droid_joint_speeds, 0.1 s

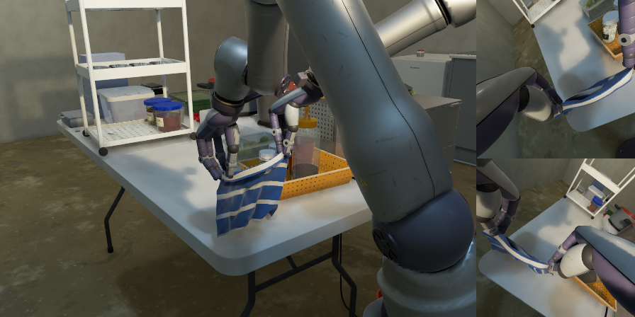R joints -48 52 86 -40 27 51, 507 222 194, -11 10 -99, 88 47 -5, 0, tips 17 42 138, 23 55 138, 5 53 139, -12 53 134. L joints 8 11 128 -67 28 73, 449 369 172, -18 -10 -98, -87 -44 21, 0, tips 18 -45 135, 23 -61 138, 6 -60 138, -12 -54 134. Camera -368 519 481, 93 -20 -32, -22 -98 -3

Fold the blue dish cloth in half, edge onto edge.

[0.00, 0.00, 0.00, 0.00, 0.00, 0.00, 1.00, 0.000, 0.000, 0.000, 0.000, 0.000, 0.000, 0.000, 0.000, 0.000, 0.000, 0.000, 0.000, 0.00, 0.00, 0.00, 0.00, 0.00, 0.00, 1.00, 0.000, 0.000, 0.000, 0.000, 0.000, 0.000, 0.000, 0.000, 0.000, 0.000, 0.000, 0.000]
